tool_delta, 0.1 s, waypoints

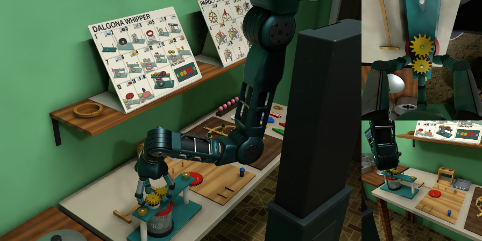R -86 742 940, 0 100 0, 42 0 -91, 54, tips 0 -35 153, 31 18 152, -30 17 152. Base. Camera 1698, 0 45 89, 100 0 0

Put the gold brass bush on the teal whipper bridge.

R500500482500501500501t500500500i500499500m500500500 B500500500
